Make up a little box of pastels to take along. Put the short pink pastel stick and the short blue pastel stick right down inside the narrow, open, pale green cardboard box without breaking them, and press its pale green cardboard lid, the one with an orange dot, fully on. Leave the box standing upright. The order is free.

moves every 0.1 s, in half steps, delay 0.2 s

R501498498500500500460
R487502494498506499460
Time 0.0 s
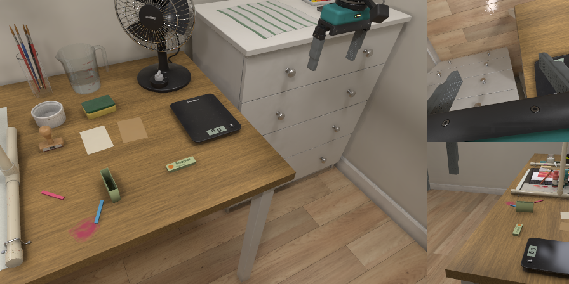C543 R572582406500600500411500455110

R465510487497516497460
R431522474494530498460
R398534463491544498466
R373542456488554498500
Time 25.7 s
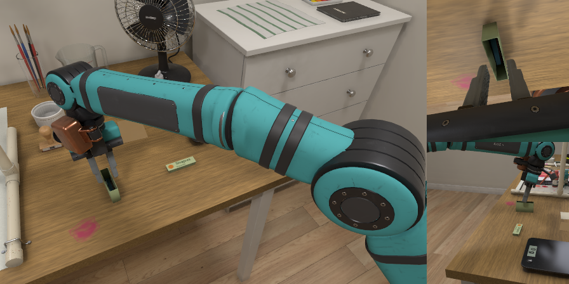C543 R441640364514597478585500552027

R547450525507558504500
R559466532510570503500
R569480536513576503500
R573494537514580501500
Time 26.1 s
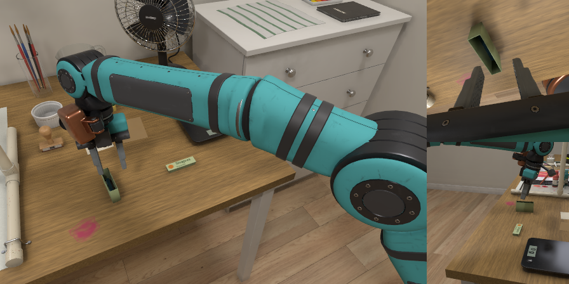C543 R445634367508597479595500532042

R578502540514582501500
R578506540513582500500
R578508540514582499500
R577508542514580496500
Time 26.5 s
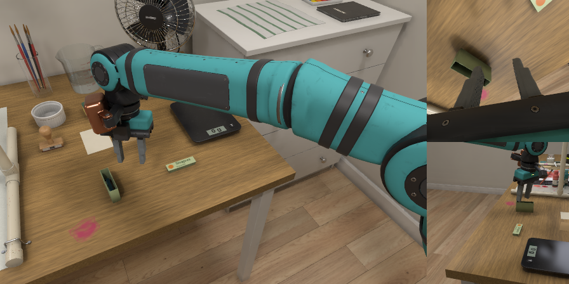C543 R458633373498599485599500484042

R577508542512580495500
R577506542511580493500
R577508542511580493500
R571506537509574492500
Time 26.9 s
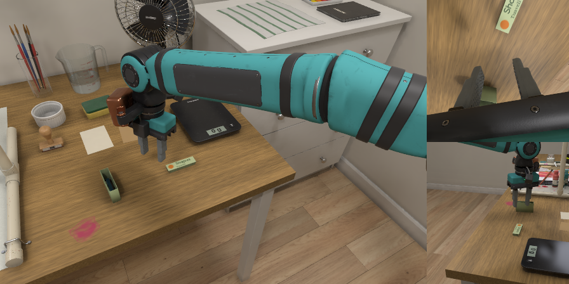C543 R469635380496600493582499443042

R563506533509566492500
R552504527506554492500
R542502519505542494500
R527500512
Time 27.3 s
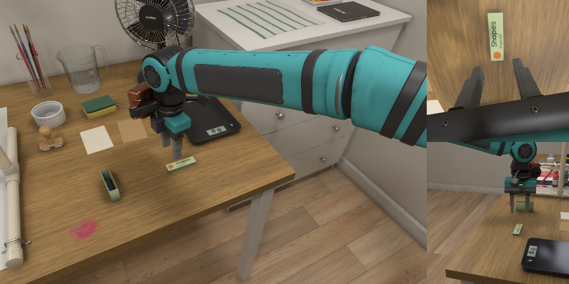C543 R478636385498600498558500419042

hold
R507498504501504498500
hold
hold
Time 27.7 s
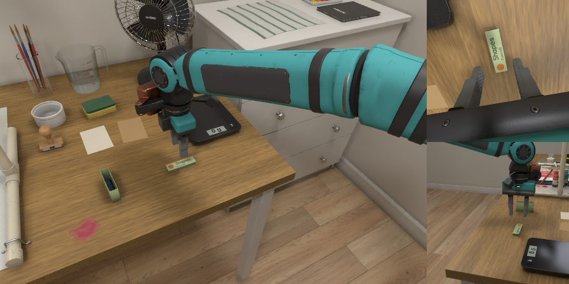C543 R482637387500600500546500411042

hold
R501518498
R501540498
R501562498
R502572501
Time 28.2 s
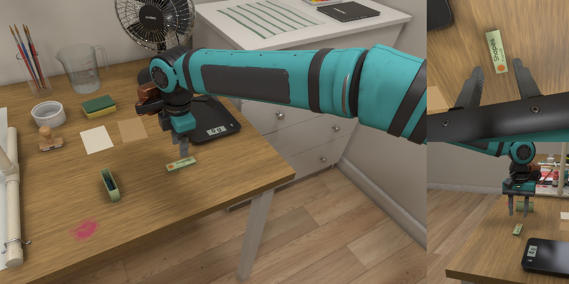C543 R482638388500600500546500411042

R503564500
R503552500
R503530500
hold
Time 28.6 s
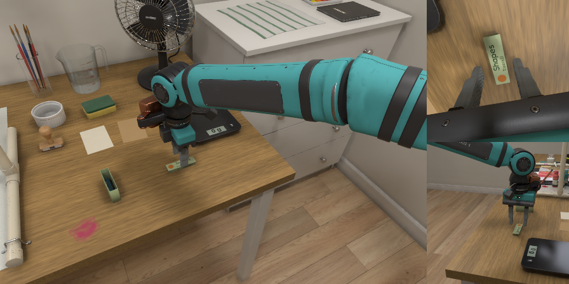C543 R482648388501600500546500411042

hold
hold
hold
R501498498500500500477
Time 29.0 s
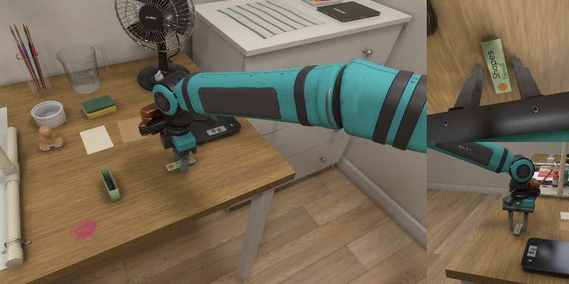C543 R482652388500600500546500411042

hold
hold
hold
hold
R503496500499500502494
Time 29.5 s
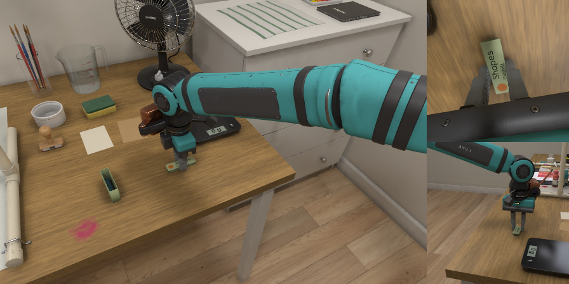C543 R482652388501600500546500411023

hold
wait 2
R500474497502506501500
R494450495502512501500
R482416488502526501500
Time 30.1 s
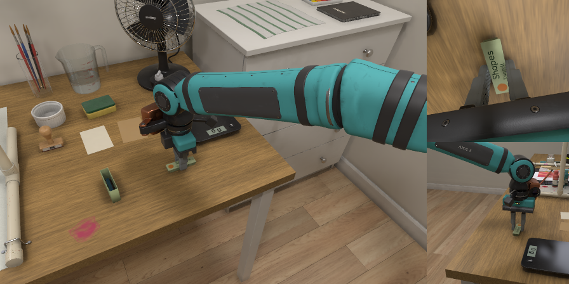C543 R482652388500600499546499411023

R468400482500540500500
R452408474500556500500
R438432465500568500500
R428462459500574500500
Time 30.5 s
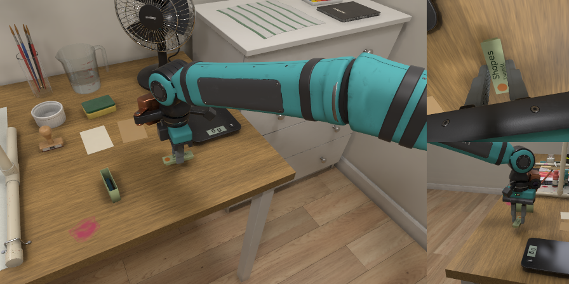C543 R480643386500600500536500407023

R423480458500578500500
R420490458500578500500
R420494458500578500500
R420496455500578500500
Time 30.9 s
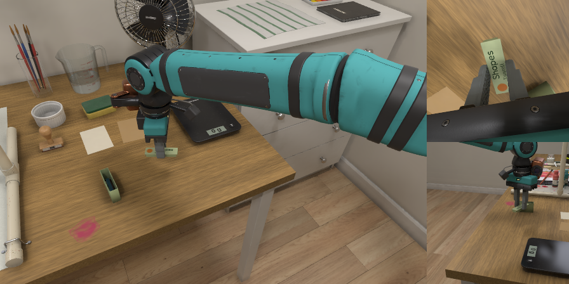C543 R470634381500600500499500400023

R420496455500578500500
R422496457500578500500
R423496458499576502500
R429496463499570502500
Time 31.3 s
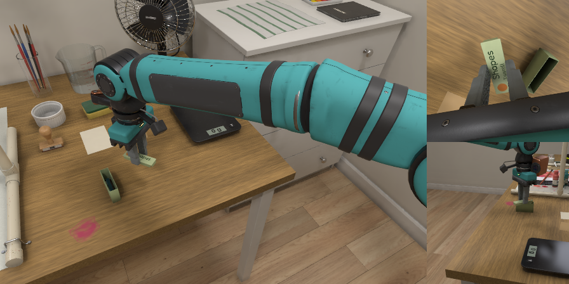C543 R457634374500600500457500409023

R435496465500562503500
R450496472500552500500
R462496477500540500500
R479496485500526500500
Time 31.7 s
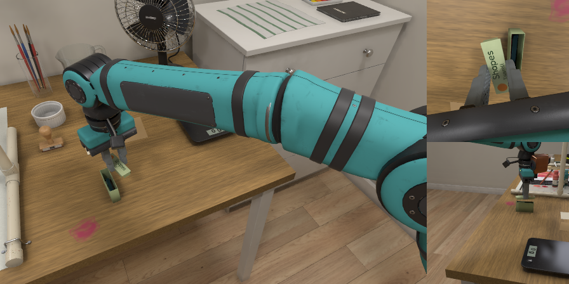C543 R445634368500600500426500433023

R488496493
hold
hold
hold
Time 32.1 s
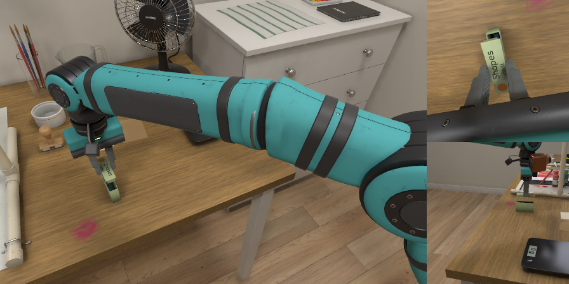C543 R440634365500600500415500447023

hold
R505508497
R508520494
R508526494
R507526495
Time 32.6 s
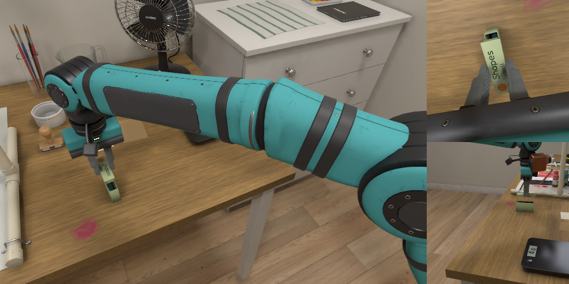C543 R440634365500600500415500447023

R503520497
R501516498
R501512498
R503510500
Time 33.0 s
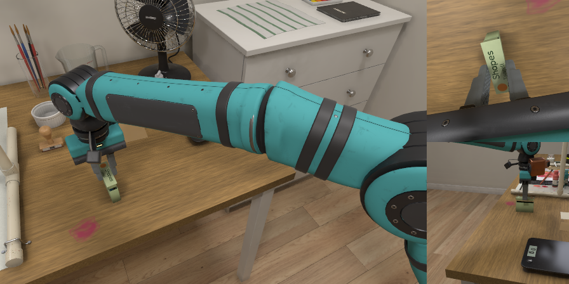C543 R440639364500600500415500447023

R503508500
R503506500
hold
hold
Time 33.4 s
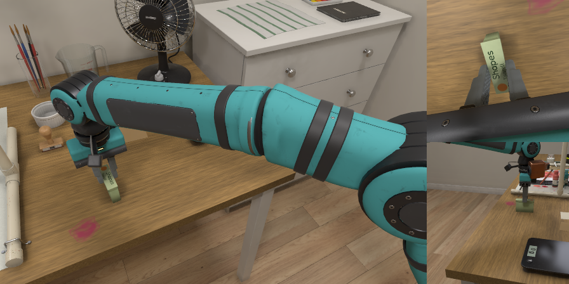C543 R440641364500600500415500447023

hold
R501498498
R501502498
R501504498
R503506500
R503506500
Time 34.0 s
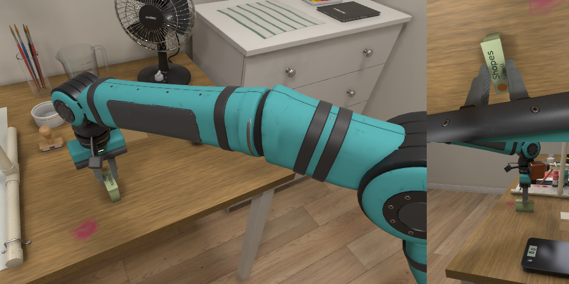C543 R440642364500600500415500447023

R503506500
hold
hold
R503500500
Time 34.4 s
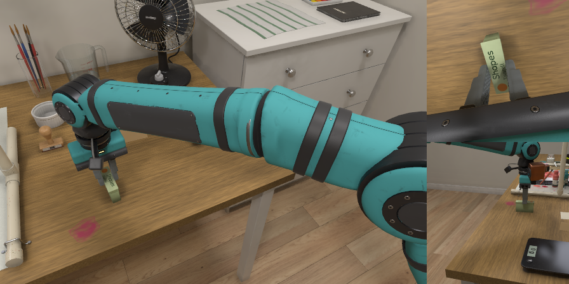C543 R440642364500600500415500447023

R503496500
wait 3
R501496498500500500537
hold
hold
